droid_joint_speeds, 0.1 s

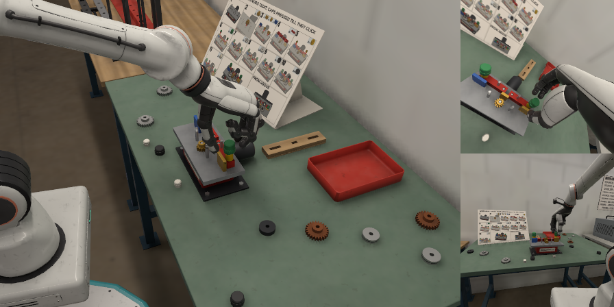R joints -7 -13 127 -2 34 -19, 528 94 142, 0 -1 -100, 97 23 -1, 45, tips 21 33 177, 33 99 178, 9 100 178, -14 57 94, -30 56 85. Torso joints 392. Base. Camera 358 -676 755, 17 75 -64, 98 -22 0

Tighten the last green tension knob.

[0.26, 0.15, -0.13, 0.91, 0.36, -1.80, 0.67, 0.000, 0.000, 0.000, 0.000, 0.000, 0.000, 0.000, 0.000, 0.000, 0.000, 0.000, 0.000, 0.000, 0.000, 0.000, 0.000, 0.000, 0.000, 0.00]
